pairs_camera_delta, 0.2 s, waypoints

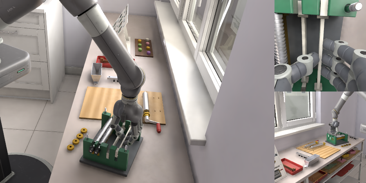R -47 180 1117, -10 83 54, 95 24 -19, 1, tips 0 -13 176, 30 11 178, 0 11 178, -30 11 178. Base. Camera 858, 10 -83 -54

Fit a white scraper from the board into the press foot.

position x=+1 y=+4 z=+3 grip=-1 thumb thumb_x=+0 thumb_y=+13 thumb_z=-6 index index_x=+0 index_y=-6 index_z=-3 middle middle_x=+0 middle_y=-7 middle_z=-3 ring ring_x=+0 ring_y=-7 ring_z=-3
